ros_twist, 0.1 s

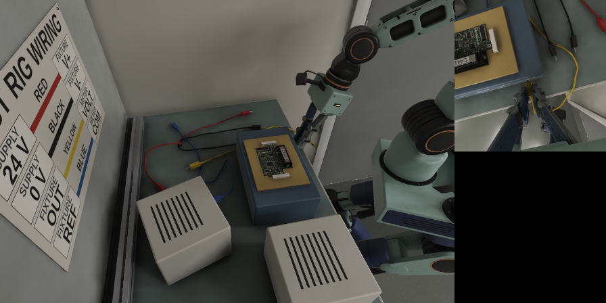R 339 61 908, 29 15 -94, 44 -90 -1, 11. Base. Camera 344 666 1447, 24 -66 -71, -95 -30 -4

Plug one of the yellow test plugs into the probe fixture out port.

twist: {linear: {x: 0.024, y: 0.007, z: 0.008}, angular: {x: 0.00, y: 0.00, z: 0.00}}
gripper: {position: 0.000}
cmd_vel: {linear: {x: 0.000, y: 0.000}, angular: {z: 0.00}}
